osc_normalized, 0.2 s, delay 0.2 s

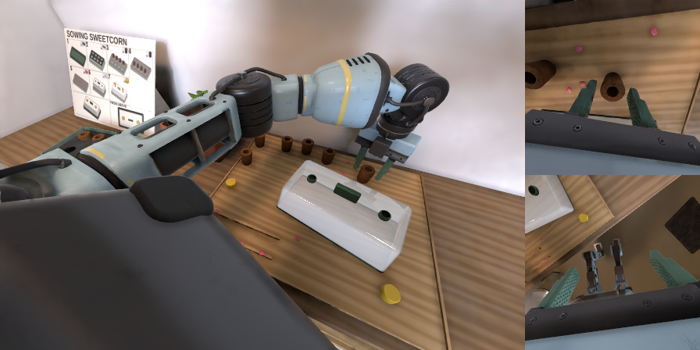R 339 -137 271, 0 0 -100, 0 -100 0, 110. L 635 111 52, 0 0 -100, 4 -100 0, 48. Base. Head 46 48. Camera 193 57 411, 47 48 -74, 72 -70 0

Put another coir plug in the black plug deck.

[0.000, 0.000, 0.000, 0.000, 0.000, 0.000, -1.00, 0.000, 0.000, 0.000, 0.000, 0.000, 0.000, 0.19, 0.000, 0.000, 0.000, 0.000, 0.000]
